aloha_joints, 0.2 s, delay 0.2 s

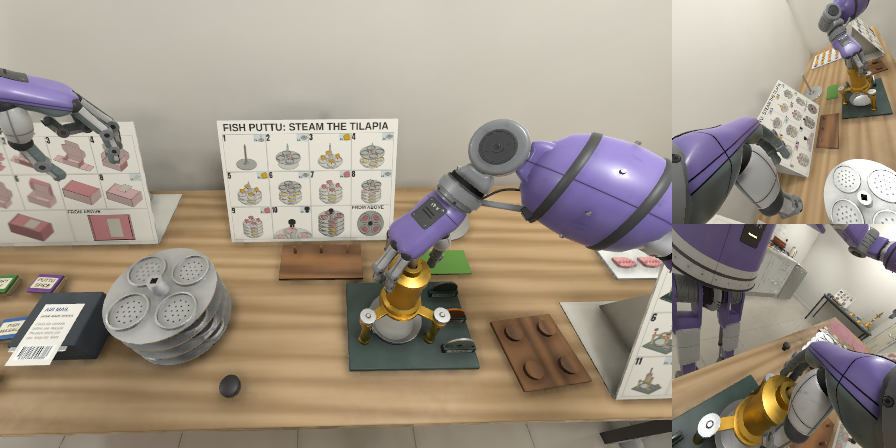R joints 69 48 -66 102 104 -79 -69, 369 -121 203, 0 0 -100, -42 91 0, 74, tips 15 2 124, 24 91 126, 7 91 125, -10 40 66. L joints 104 77 -83 92 113 -70 -37, 449 355 364, 0 0 -100, -64 77 0, 52, tips 15 -13 125, 24 -80 125, 6 -80 125, -10 -40 66. Torso joints 526. Base. Head 0 48. Camera 98 0 621, 67 0 -74, 0 -100 0
[1.807, 1.352, -1.448, 1.612, 1.969, -1.216, -0.651, 0.54, 0.015, -0.013, 0.125, 0.024, -0.080, 0.125, 0.006, -0.080, 0.125, -0.010, -0.040, 0.066, 1.197, 0.844, -1.147, 1.786, 1.810, -1.376, -1.196, 0.77, 0.015, 0.002, 0.124, 0.024, 0.091, 0.126, 0.007, 0.091, 0.125, -0.010, 0.040, 0.066, 0.526, 0.000, 0.000, 0.000, -0.001, 0.838]

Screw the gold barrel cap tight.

[1.803, 1.351, -1.451, 1.613, 1.969, -1.213, -0.651, 0.54, 0.015, -0.013, 0.125, 0.024, -0.079, 0.125, 0.006, -0.080, 0.125, -0.010, -0.040, 0.066, 1.309, 0.685, -1.253, 1.607, 1.874, -1.663, -1.636, 0.53, 0.015, 0.016, 0.124, 0.024, 0.079, 0.126, 0.007, 0.078, 0.125, -0.010, 0.041, 0.065, 0.527, 0.000, 0.000, 0.000, -0.001, 0.837]
